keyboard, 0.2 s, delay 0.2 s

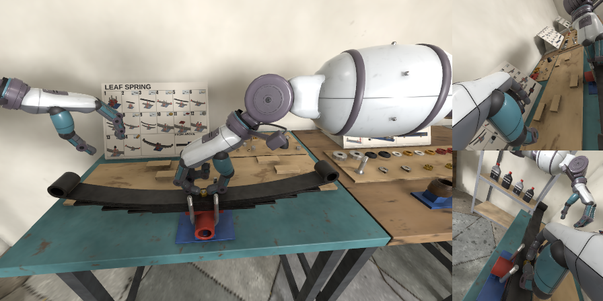R -53 296 302, -7 100 -1, -100 -7 -1, 2, tips 25 42 133, 28 74 136, 9 55 80. L -335 224 426, 19 97 18, -69 26 -68, 57, tips 21 -19 153, 30 -97 155, 6 -96 155. Base. Head -4 31. Camera 393, 0 52 86, 100 0 0

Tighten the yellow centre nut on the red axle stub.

R> d1 e7 x2 thumb 0 1 -1 index 0 -1 -2 middle 0 1 -1 L> x1
